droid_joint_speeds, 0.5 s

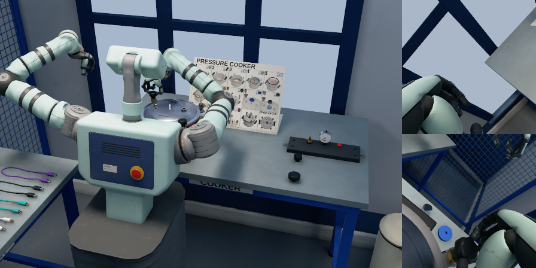R joints 95 23 -45 80 114 -96 19, 507 108 1031, 0 0 -100, 12 99 0, 18, tips 13 18 90, 14 60 91, 5 36 58. L joints 90 111 -51 115 124 -88 59, 464 378 1116, 0 0 -100, -100 0 0, 18, tips 14 -18 91, 14 -60 92, 5 -37 63. Torso joints 180. Base. Camera -1154 -606 1924, 82 25 -52, 28 -96 -1

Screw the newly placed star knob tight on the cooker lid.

[0.47, 0.11, -0.66, 0.40, -0.53, -0.32, 2.70, 0.96, 0.000, 0.000, 0.000, 0.000, 0.000, 0.000, 0.000, 0.001, -0.006, 0.00, 0.00, 0.00, 0.00, 0.00, 0.00, 0.00, 0.78, 0.000, 0.000, 0.000, 0.000, 0.000, 0.000, 0.000, 0.000, 0.000, 0.001, 0.000, 0.000, 0.000]
